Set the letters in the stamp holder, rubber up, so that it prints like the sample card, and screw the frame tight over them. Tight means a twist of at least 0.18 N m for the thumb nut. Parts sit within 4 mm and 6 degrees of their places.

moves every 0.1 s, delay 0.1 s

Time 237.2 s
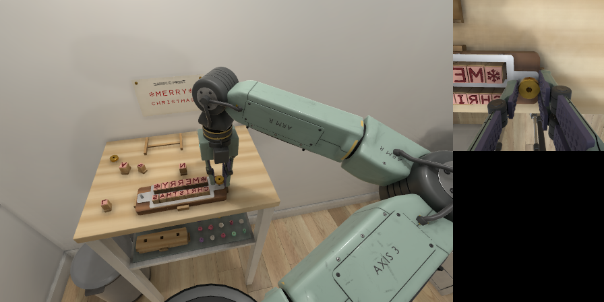C543 R493606337500600500598500521024e570560292

R500501500
R500502500
hold
R500500500
hold
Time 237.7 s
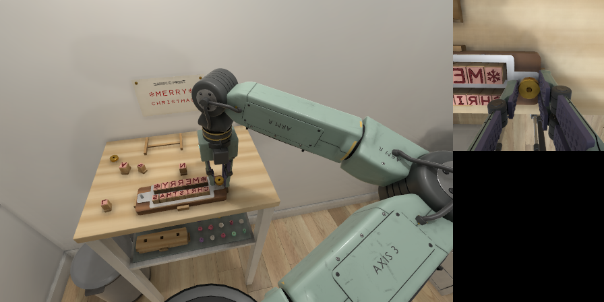C543 R493606337500600500598500521024e570560292

R500500500
R500502500
hold
R500501500
R500501500
hold
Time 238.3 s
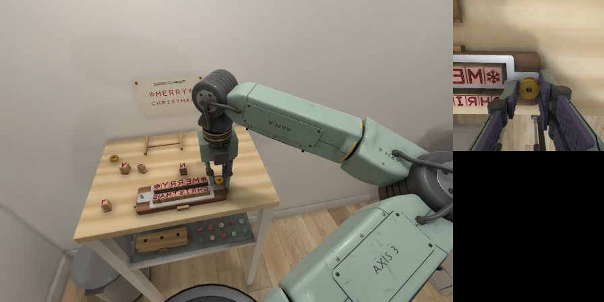C543 R493607337500600500598500521024e570561292

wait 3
R500501500
hold
R500502500
hold
R500501500
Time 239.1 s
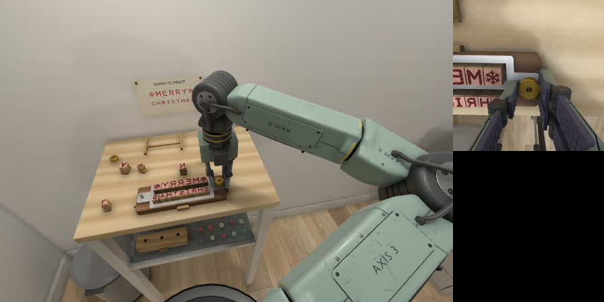C543 R493608337500600499598501521024e570561292

R500501500
R500502500
hold
R500502500
hold
hold
R500501500
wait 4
R500502500500504500500
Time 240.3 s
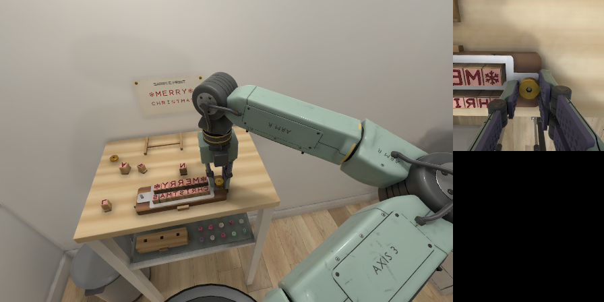C543 R493608337500600500598500521024e570561292

R500502500500511500500
R500501500500516500500
R500501500500518500500
R500501500500519500500
R500501500500518500500
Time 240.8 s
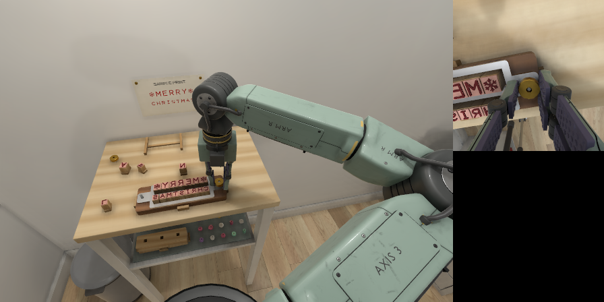C543 R493608337500600500599500490024e570558291

R500502500500518500500
R500501500500519500500
R500501500500519500500
R501501500500519500500
R501502500500518500500
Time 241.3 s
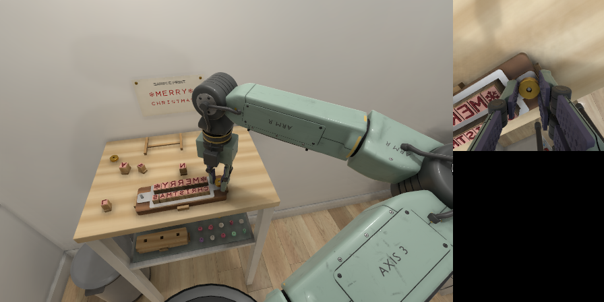C543 R493608337499600500590501457024e570554289

R500501500500518500500
R500501500500518500500
R500501500499519500500
R501501500499519500500
R501502500500518500500
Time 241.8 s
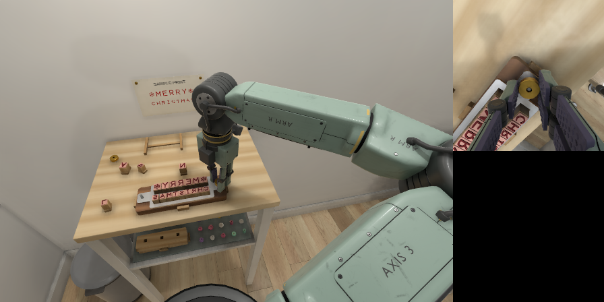C543 R493608337499600500571500430024e569549288

R501501499500518499500
R500501499500519499500
R500501500500519500500
R500501500500518500500
R501501500500518500500
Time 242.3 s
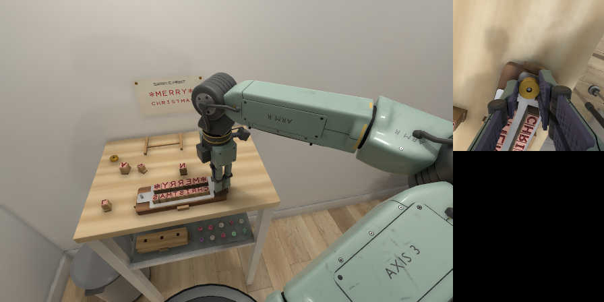C543 R493608337500600500546500411024e568544286

R501501500500518500500
R500502500500515500500
hold
R500501500500502500500
hold
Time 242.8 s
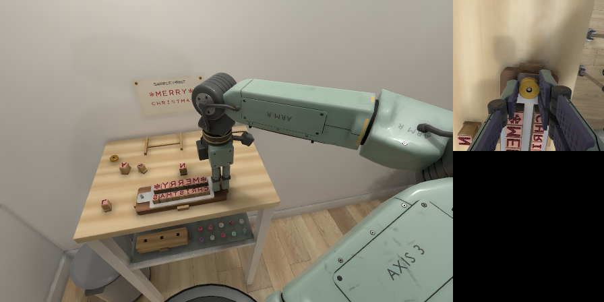C543 R493608337500600500527500404024e567541285

hold
hold
R500501500500499500515
R500501500500499500506
hold
R500500500500500500500
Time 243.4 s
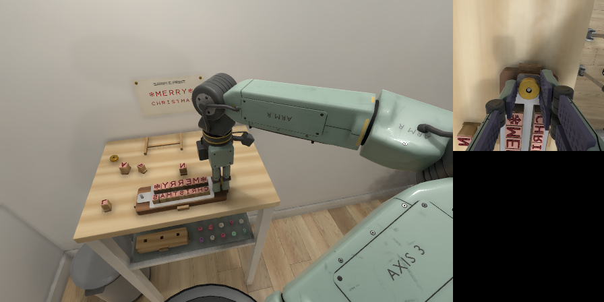C543 R493609337500600500527500404030e567541285

R500500500500495500500e503511504
R500500500500483500500e507526510
R500500500500470500500e507528511
R500500500500458500500
R500500500500452500500
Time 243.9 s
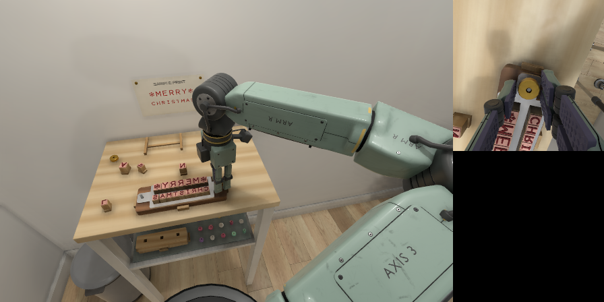C543 R493609337500600500563500423030e570552288

R500501500500450500500e501512505
R500501500500450500500
R500500500500451500500
R500499500500450500500
R499500500500449500500
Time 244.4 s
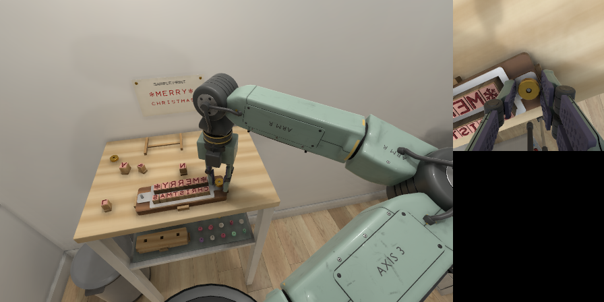C543 R493609337499600500600501496030e571560292

R499500500501450500500e500510504
R500500500501451500500e500497499
R501500500500451500500e500494498
R501501500500450499500e500504502
R500501500500450500500e500499499
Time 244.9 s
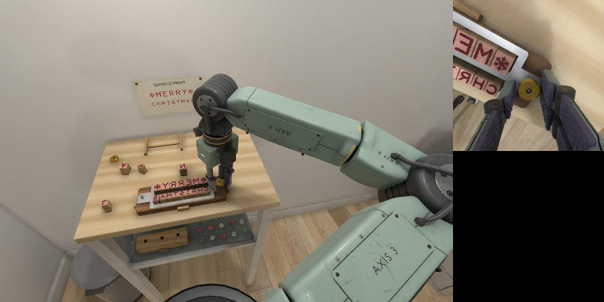C543 R493609337500600500563500577030e571563293

R500500500500450500500e500499499
R501499500500455500500e500500500
R500500500500465500500e500494498
R500501500500476500500e500493497
hold
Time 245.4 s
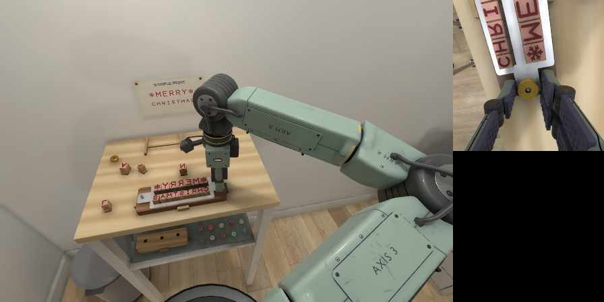C543 R493609337500600500490500599030e571561292

R500499500500497500500
hold
R500500500500500500492
hold
hold
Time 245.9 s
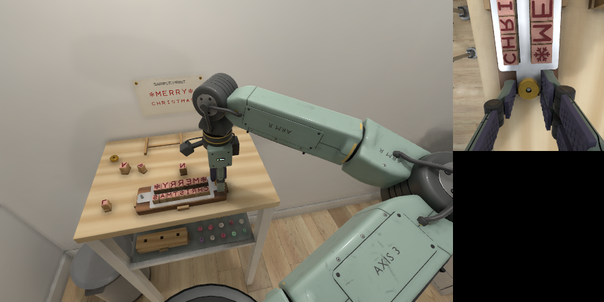C543 R493609337500600500484500599027e571560292

hold
hold
R500500500500500500496
hold
hold
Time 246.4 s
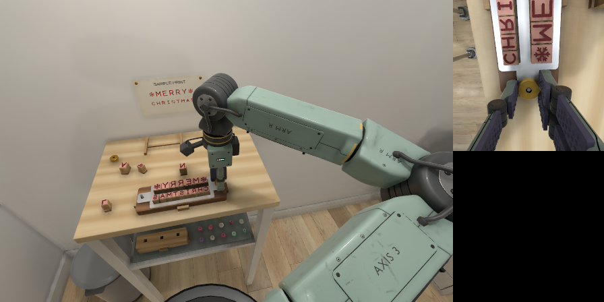C543 R493609337500600500484500599024e571560292

R500500500500506500500
R500501500500518500500
R500501500500531500500
R500501500500541500500
R500501501500545500500
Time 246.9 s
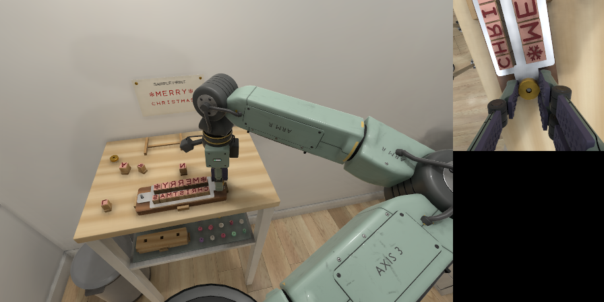C543 R493609337500600500517500598024e570556290

R500502501500546500500
R500501500500547500500
R500501500500548500500
R501501500499547500500
R501501500499546500500
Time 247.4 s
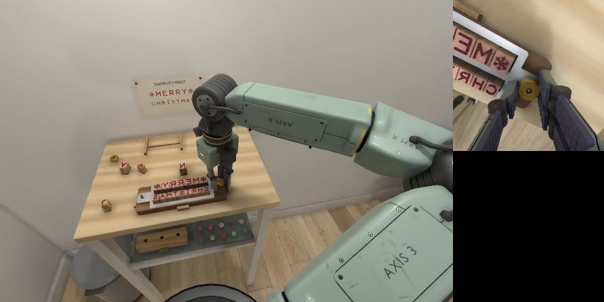C543 R493609337499600500591500542024e568545286

R501501500500547499500e494482494
R500501500500548499500e496488496
R500501500500546500500e498495498
R500501500500547500500e499497499
R500501500500547500500e500499499
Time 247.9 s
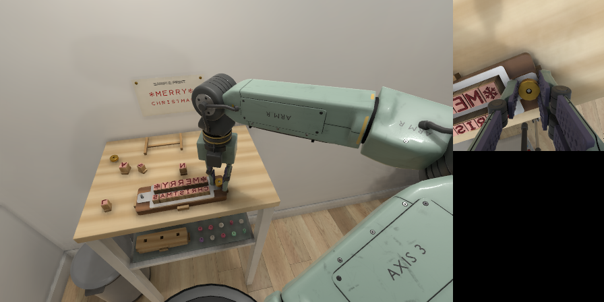C543 R493609337500600500594500466024e566539284

R500501500500544500500e501501500
R500501499500537500500e501502501
R500501499500525500500
R500501500500513500500e500501500
hold
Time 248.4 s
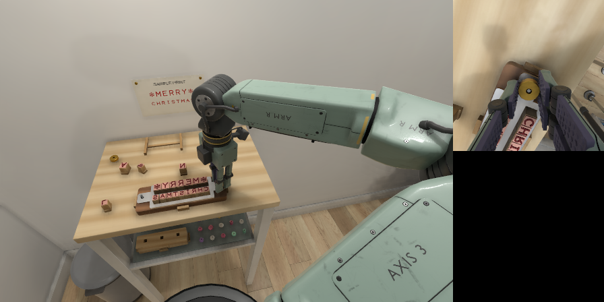C543 R493609337500600500553500415024e566539284

hold
hold
R500501500500500500515
R500501500500500500506
hold
